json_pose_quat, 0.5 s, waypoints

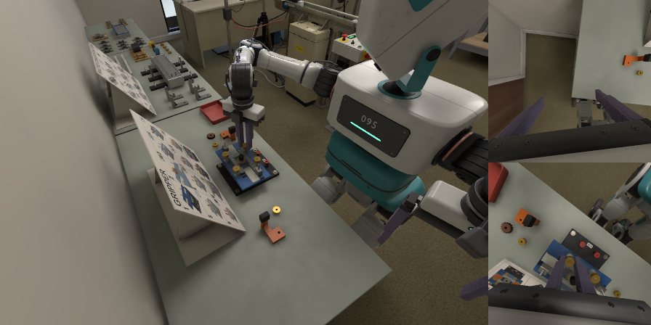R 388 -265 94, 1 0 -100, -43 90 0, 23. L 346 293 207, 0 0 -100, 23 -97 0, 128. Base. Camera 684 266 651, -32 -60 -73, -85 52 -5
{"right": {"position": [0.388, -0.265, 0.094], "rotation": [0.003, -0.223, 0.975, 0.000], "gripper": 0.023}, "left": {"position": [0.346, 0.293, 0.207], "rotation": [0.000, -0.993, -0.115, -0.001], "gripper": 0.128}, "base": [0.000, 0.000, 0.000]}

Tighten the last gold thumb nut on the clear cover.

{"right": {"rotation": [0.003, 0.177, 0.984, -0.001], "gripper": 0.000}}
